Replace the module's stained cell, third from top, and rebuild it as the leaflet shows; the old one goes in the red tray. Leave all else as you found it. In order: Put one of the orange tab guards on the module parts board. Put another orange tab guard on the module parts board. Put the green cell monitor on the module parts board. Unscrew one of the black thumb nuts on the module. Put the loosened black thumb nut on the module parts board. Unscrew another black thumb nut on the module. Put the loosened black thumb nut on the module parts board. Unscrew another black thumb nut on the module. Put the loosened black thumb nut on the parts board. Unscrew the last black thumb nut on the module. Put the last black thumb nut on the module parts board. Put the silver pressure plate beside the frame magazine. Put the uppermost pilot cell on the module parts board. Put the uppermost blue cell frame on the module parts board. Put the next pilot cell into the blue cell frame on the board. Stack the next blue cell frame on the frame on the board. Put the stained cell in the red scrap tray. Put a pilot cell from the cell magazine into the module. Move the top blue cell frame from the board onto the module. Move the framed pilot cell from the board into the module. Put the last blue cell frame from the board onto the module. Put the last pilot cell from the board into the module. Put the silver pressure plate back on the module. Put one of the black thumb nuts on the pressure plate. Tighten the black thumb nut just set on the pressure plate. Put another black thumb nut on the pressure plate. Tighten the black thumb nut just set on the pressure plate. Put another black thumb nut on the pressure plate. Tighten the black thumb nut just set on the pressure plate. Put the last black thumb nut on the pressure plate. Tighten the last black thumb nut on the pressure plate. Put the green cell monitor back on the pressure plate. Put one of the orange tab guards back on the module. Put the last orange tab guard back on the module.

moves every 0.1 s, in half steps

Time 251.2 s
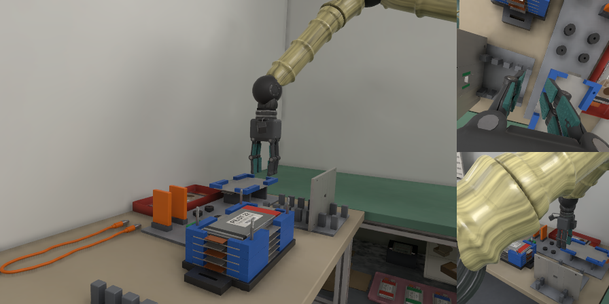C507 R528537480500600500415500552040e610396508

R524514601e547524548
R525514597e543522541
R523512588e541522537
R520510573e535518530
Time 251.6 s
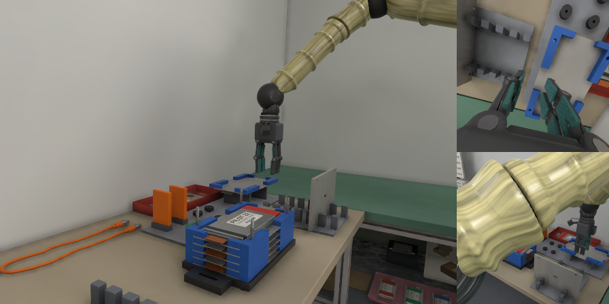C507 R532540500500600499415501553040e620401518

R515506558e526514522
R510504541e517512516
R507504526
R503502513
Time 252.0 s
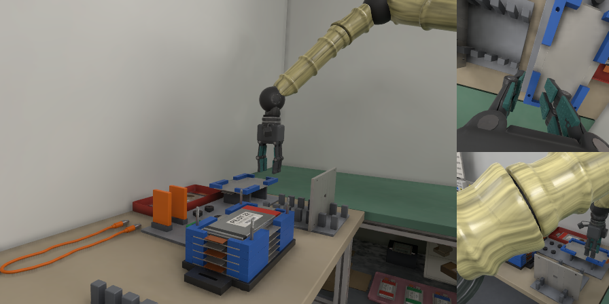C507 R535542512500600500415500553040e625404522

hold
hold
hold
hold
hold
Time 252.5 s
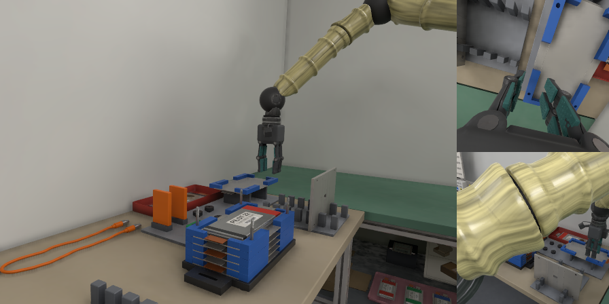C507 R535542513500600500415500553040e625404522

R500508500
R498520500
R498534500500502500500
R500540500
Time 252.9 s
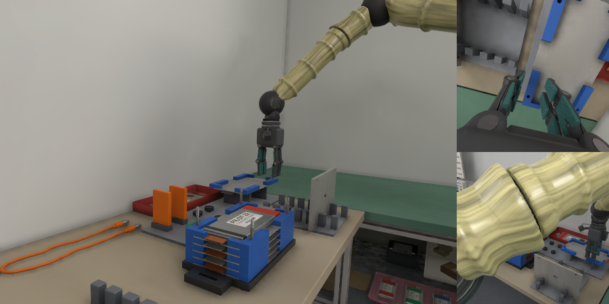C507 R535546513500600500415500553040e623407522

R500532500
R500520498
R500508498
hold
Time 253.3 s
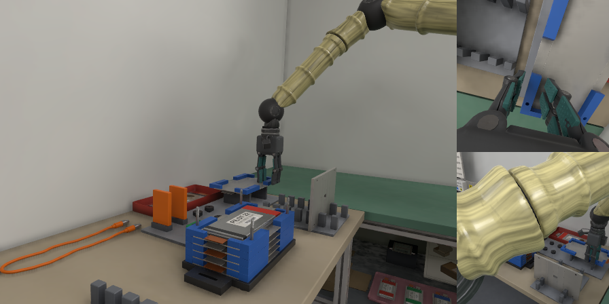C507 R535551513500600500416500554040e620409522

hold
R500498500500500500460
hold
hold
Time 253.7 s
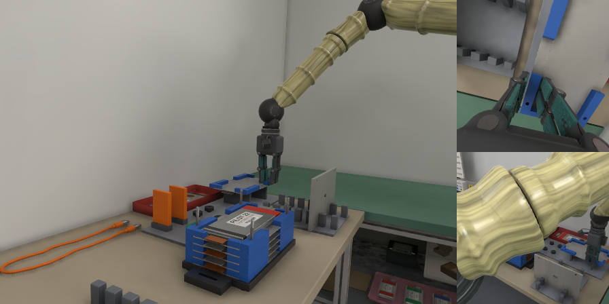C507 R535551513500600500416500554018e620409522

hold
hold
hold
R500488498
R499476496
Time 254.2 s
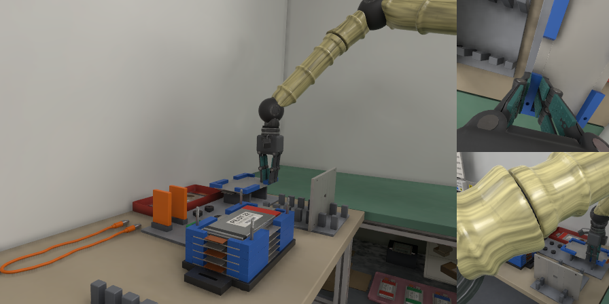C507 R535551513501600500416501554018e620409522

R497462483e513478498
R499450467e513468495
R498448440e503460484
R494448419e489456473
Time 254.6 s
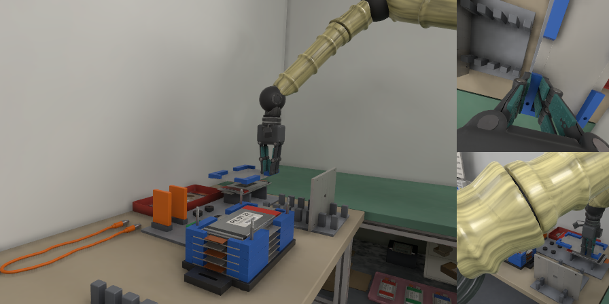C507 R535540503501600500416501554018e622402520

R493456405500498500500e482456468
R494462399e477460465
R495470397e472464459
R493476394e466468456
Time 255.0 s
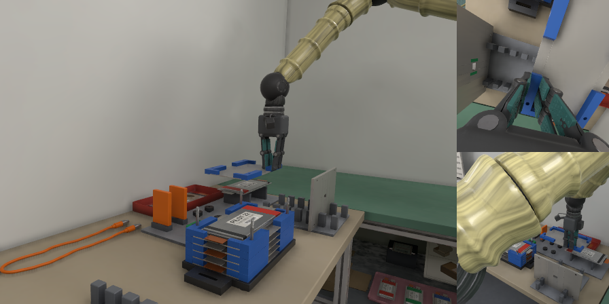C507 R534534484501600501415500553018e616393511

R495484393e463472454
R493488392500498502500e459474451
R493490392
R493494392
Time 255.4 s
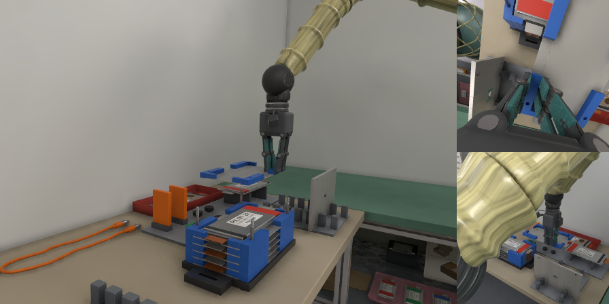C507 R532531458501600501415500552018e606387499

R493496392e455484442
R494498391
R495500393498498502500
R495500395e454492434
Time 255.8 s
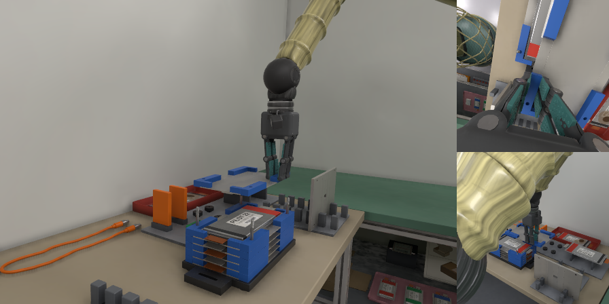C507 R531532437501600500414501552018e595384484

R495502403e459496439
R495506413e463500441
R496508430e469502451
R497508446e475502460
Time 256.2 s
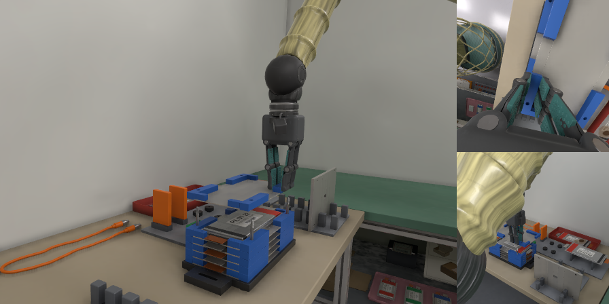C507 R530533417501600500414501552018e586383471

R499506465e485502474
R500502480e493502486
R500498490e497500493
Re499498496
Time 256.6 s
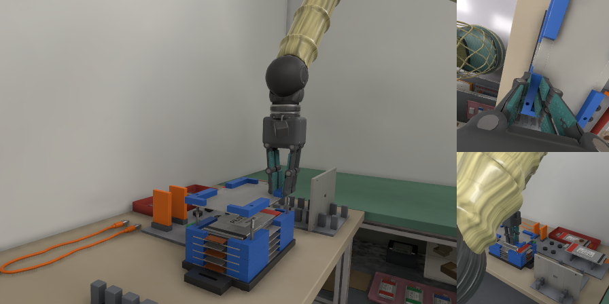C507 R530534413501600500414501552018e584384467

hold
R500498500
hold
R500498500
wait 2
R502504498501498504500
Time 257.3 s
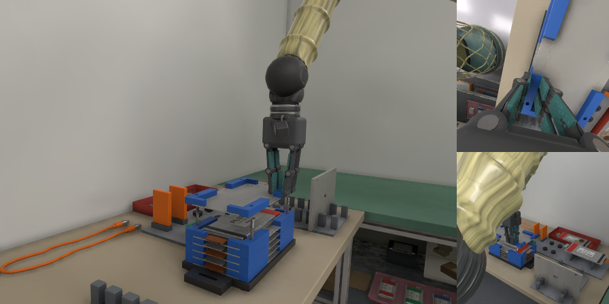C507 R530535413501600500414501551018e584384467

R502510498
R502514500
R502516500
R500514500
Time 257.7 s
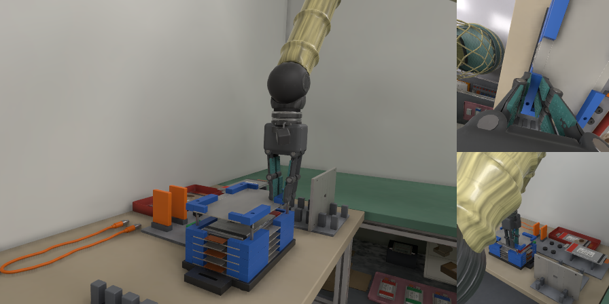C507 R531538413500600500414500551018e582385465

R500508500
R500502500
hold
hold
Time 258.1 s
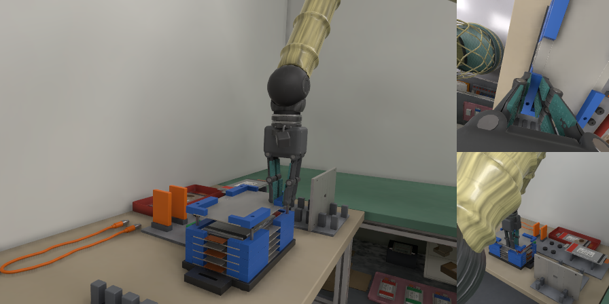C507 R531539413500600500414500551018e581386464

R500504500
R502512502
R498510502
R496504501
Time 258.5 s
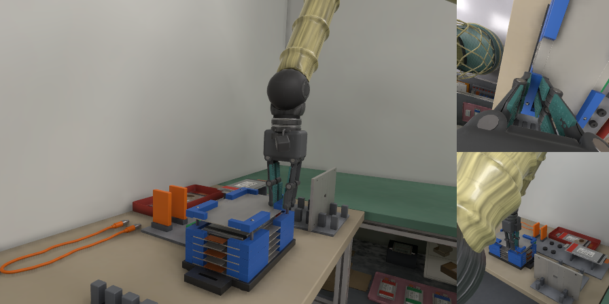C507 R531541413500600500414500551018e580387464

R496500497
R497500495e498506502
R501500496e500504502
R504502501e500500498
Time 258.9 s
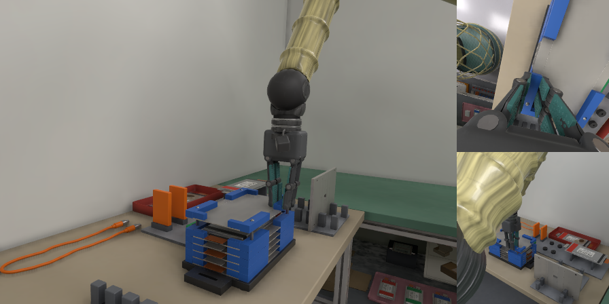C507 R530541412499600500414499551018e580388465

R504502503e500500498
R501502504e498502498
R497500504e498502498
R496500501e498502500
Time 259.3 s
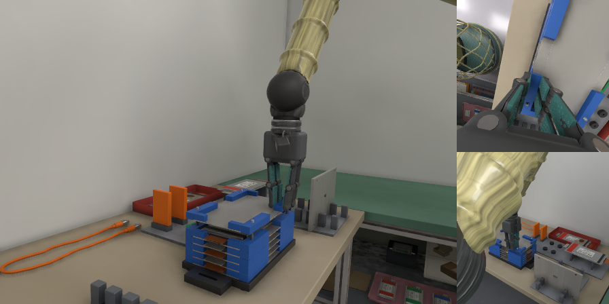C507 R531542413500600500414500551018e580388465

R496502499e497502495
R498502500e497500493
Re499498494
hold
hold
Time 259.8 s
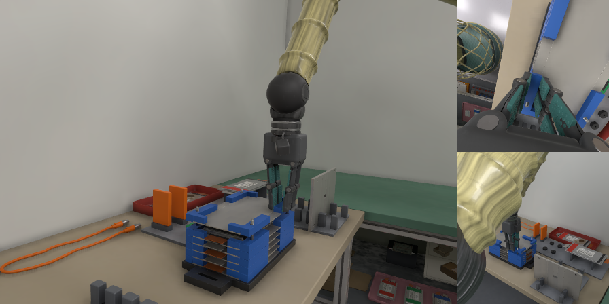C507 R531543413500600500414500551018e580389465

R500504500
R500510500
R498514500
R498514500
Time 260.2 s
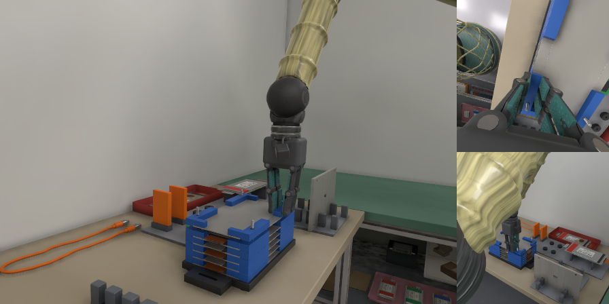C507 R531546413500600500414500551018e578390464

R500510500
R500506500
hold
hold
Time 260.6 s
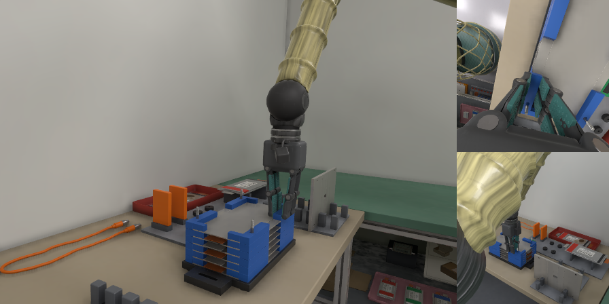C507 R531547413500600500414500551018e578391463

hold
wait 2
R500500500500500500522
hold
hold
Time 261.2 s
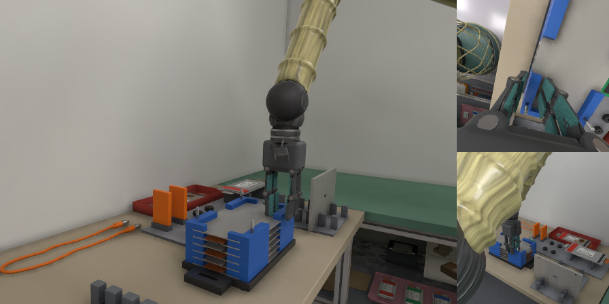C507 R530547413500600500414500551041e578391464

hold
hold
R500500500
R500494500
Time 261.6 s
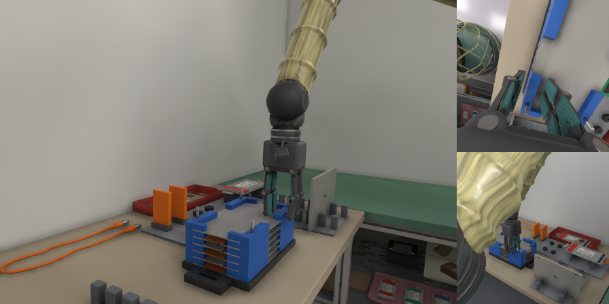C507 R530547413500600500414500551040e578391463

R500482500
R499470504
R500458512
R496456532
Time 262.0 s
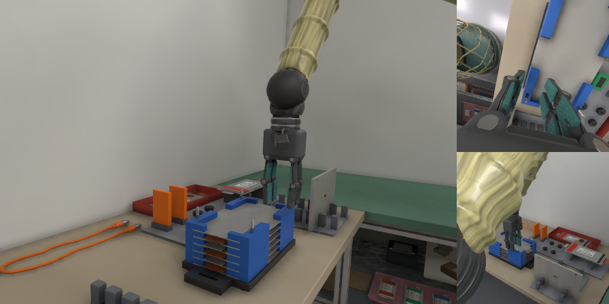C507 R530541414500600500414500551040e581387466

R491464555
R488472577500500500540e540498565
R485476593500500500540e546504577
R485480603500500500540e546510575
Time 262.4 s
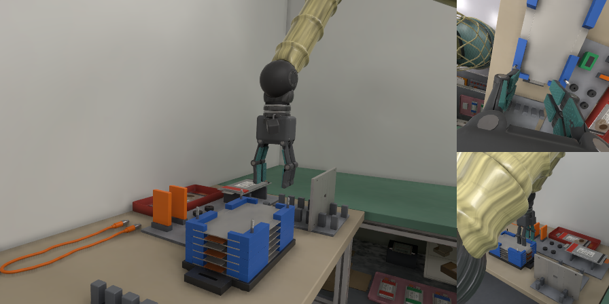C507 R527533433499600500414499551071e590386479

R485484605500502500540e545512570
R485492603500502500530e540518563
R483500603e535522558
R483510605e530528553
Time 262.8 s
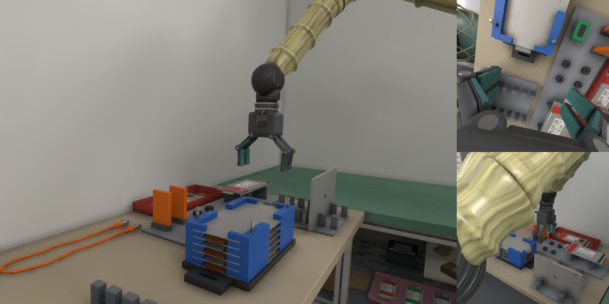C507 R523532456499600499414500551112e599390494

R485516603e525536550
R485524603502502500500e521538545
R483528603e518540540
R483530601e515544538
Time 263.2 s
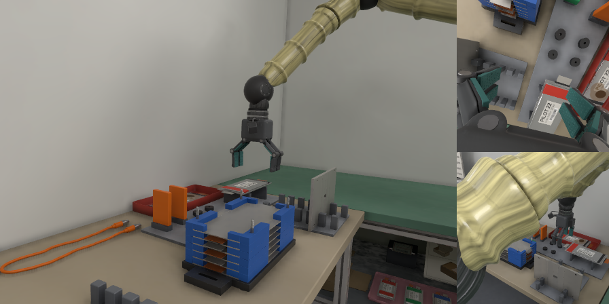C507 R520538479500600499415500552112e604398505

R483530603e515546538
R484530599e514544533
R486528589e509542526
R489524575502502500500e508534520
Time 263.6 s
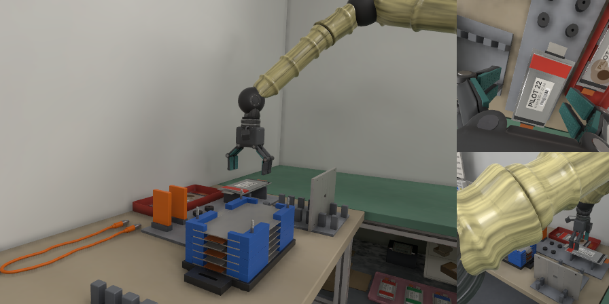C507 R517544498500600499415500552112e608408513

R490518559e505528515
R491512543
R496508528
R497504514
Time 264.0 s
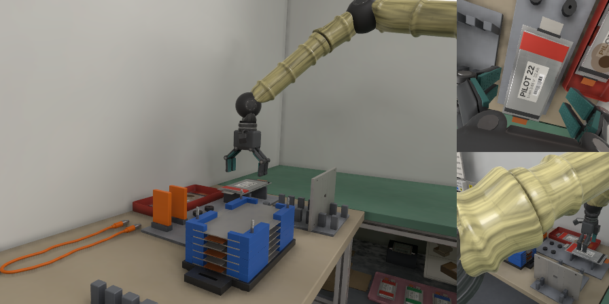C507 R515547509500600500415500553112e608414515

hold
R500498498
hold
hold
hold
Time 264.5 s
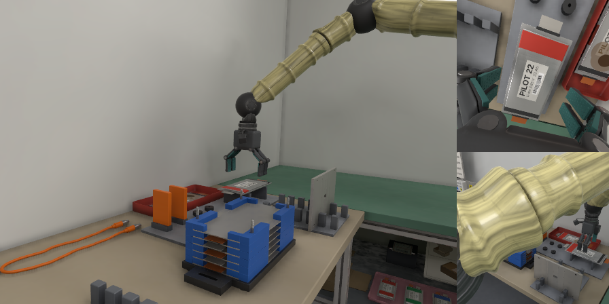C507 R515547509500600500415500553112e608414515

R502506498
R502514498500502500500
R502528498
R502538498
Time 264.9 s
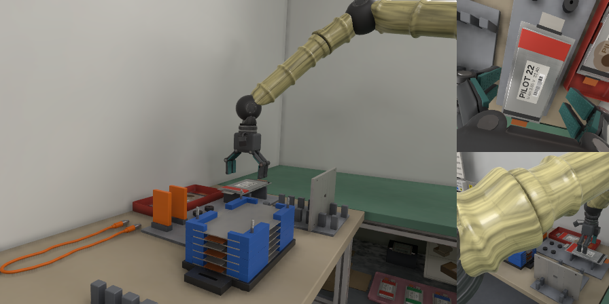C507 R515550509500600500416500554112e607415515

R502538498
R502530500
R502522500
R500512498
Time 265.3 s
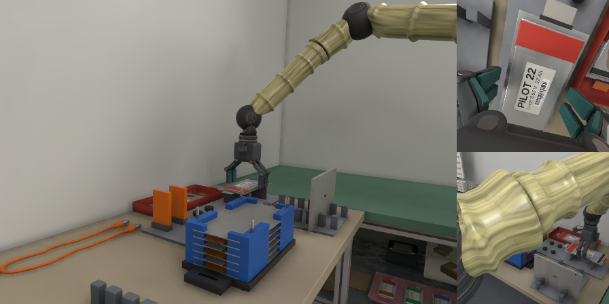C507 R516557509500600500416500554112e605419515

R498504498
hold
hold
R500498500500500500482
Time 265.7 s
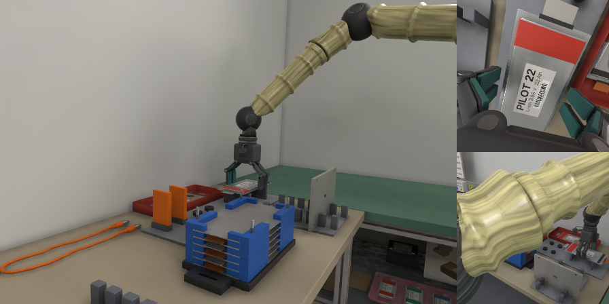C507 R515558509500600500416500554112e605420515

hold
hold
hold
R500500498
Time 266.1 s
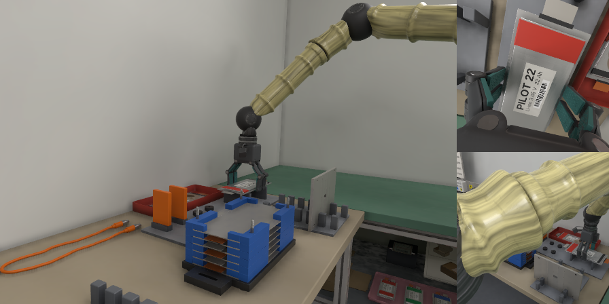C507 R515558509500600500416500554100e605420515

R500500498500500500492
hold
hold
R500490498e507496504
R501478496e509490504
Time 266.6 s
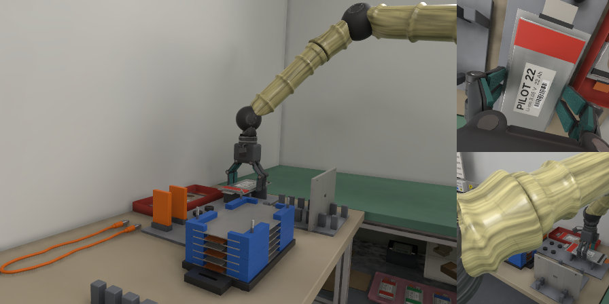C507 R516558509500600500416500554100e605420515

R497462485e508478500
R494450468
R493444443
R489444424
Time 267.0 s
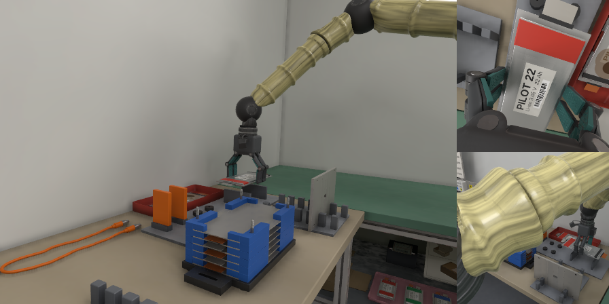C507 R515551505499600500416499554100e606413513

R487448412e480458467
R487454405e477464465
R485462403500498500500e472468459
R486470401e466472454
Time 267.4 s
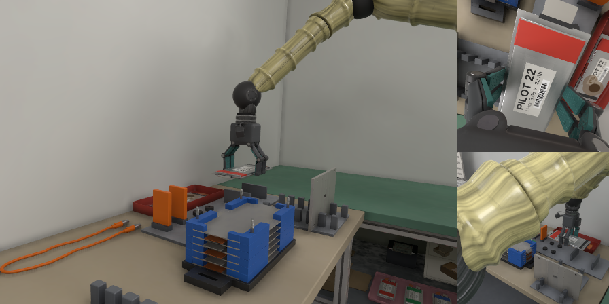C507 R512540483499600500415499553100e601404505

R484476397e465476452
R482478396e463478450
R484484397500498500500e460484447
R486490397
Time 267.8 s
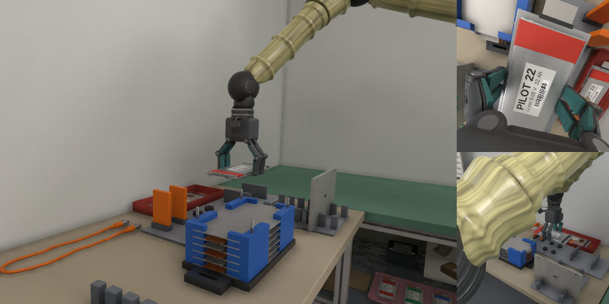C507 R508536460500600501415499553100e593399493

R486494397
R485496395498498500500
R485498393e459500441
R484498399e463502443
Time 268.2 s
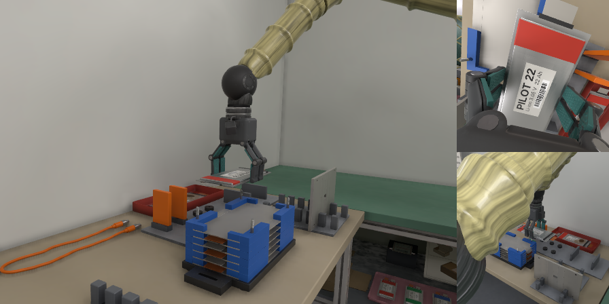C507 R505536437500600500414500552100e583397480

R486496407e467500444
R488498418e470500447
R489500432500498502500e476504458
R492502447
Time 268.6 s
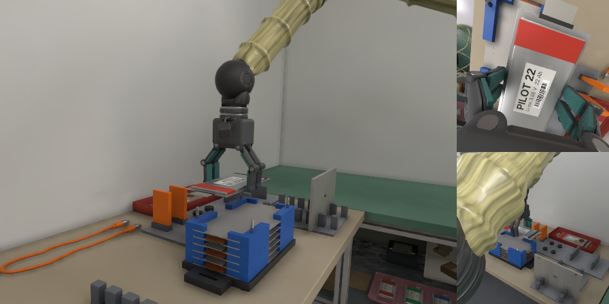C507 R502536419500600500414500551100e577397468

R497502465
R498500479
R500496490
R501496496
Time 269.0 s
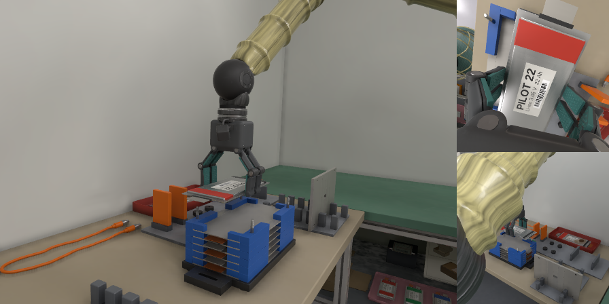C507 R502537414499600500414499551100e575398464

hold
hold
hold
R509498494
R521500488498500498500
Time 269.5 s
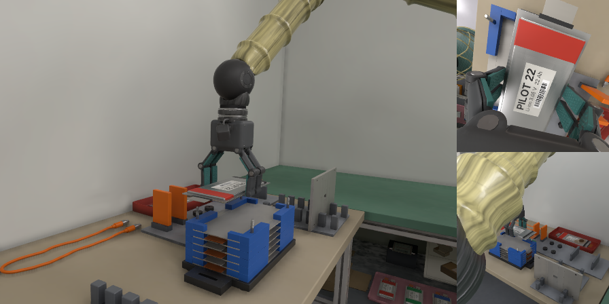C507 R502537413499600500414500551100e575397464

R533504480
R537506477496500497500
R531508480493500494500
R519510488491500494500
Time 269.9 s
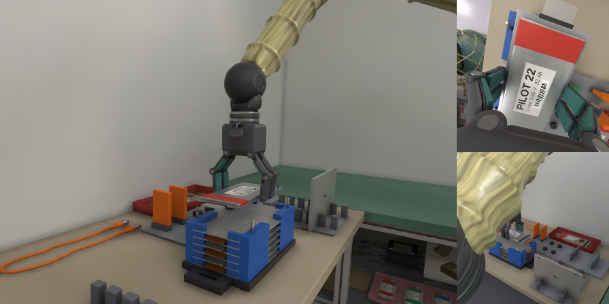C507 R509539409502600497414503551100e575397464

R509520494491500494500
R505526497493500496500e494536521
R502528500e493530513
R502528500e492522500
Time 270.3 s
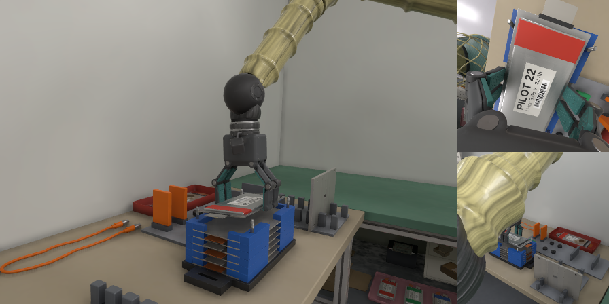C507 R511545408505600492414508551100e574404468

R500518500e493514496
R500510500
R501504504
R505502507
